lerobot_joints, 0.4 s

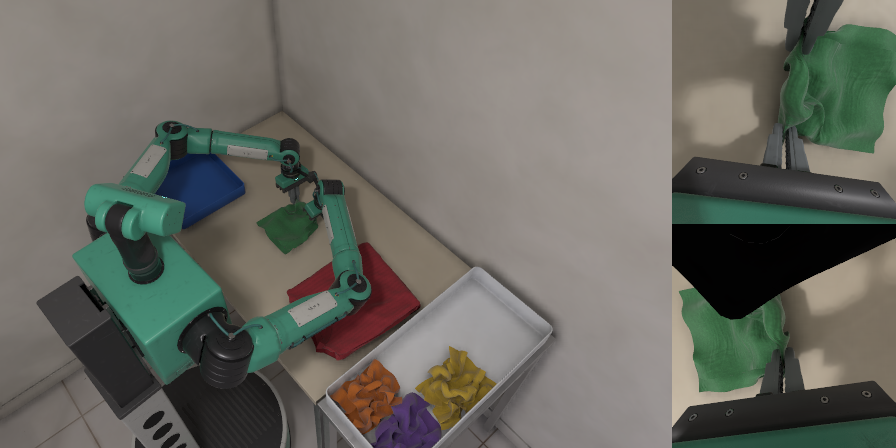R joints 69 5 -76 65 -101 74 -30, 661 116 51, -2 38 -92, 100 -7 -5, 4. L joints 82 37 -96 79 -87 76 127, 666 222 48, -7 -12 -99, -100 7 6, 6. Torso joints 645. Base. Camera -114 -799 1543, 43 44 -79, 72 -69 0
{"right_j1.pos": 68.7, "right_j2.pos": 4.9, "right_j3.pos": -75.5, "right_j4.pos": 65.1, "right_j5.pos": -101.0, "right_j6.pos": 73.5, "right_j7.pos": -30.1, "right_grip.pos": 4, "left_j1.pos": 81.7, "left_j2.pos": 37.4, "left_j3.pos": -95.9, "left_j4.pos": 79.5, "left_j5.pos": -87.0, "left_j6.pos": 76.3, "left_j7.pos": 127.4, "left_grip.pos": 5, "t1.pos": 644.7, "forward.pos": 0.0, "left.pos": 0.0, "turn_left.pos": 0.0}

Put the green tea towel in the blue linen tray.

{"right_j1.pos": 70.9, "right_j2.pos": 8.1, "right_j3.pos": -75.8, "right_j4.pos": 76.0, "right_j5.pos": -102.8, "right_j6.pos": 75.4, "right_j7.pos": -22.1, "right_grip.pos": 2, "left_j1.pos": 84.9, "left_j2.pos": 42.8, "left_j3.pos": -95.0, "left_j4.pos": 90.1, "left_j5.pos": -88.6, "left_j6.pos": 77.0, "left_j7.pos": 132.3, "left_grip.pos": 7, "t1.pos": 644.8, "forward.pos": 0.1, "left.pos": -0.1, "turn_left.pos": 0.0}
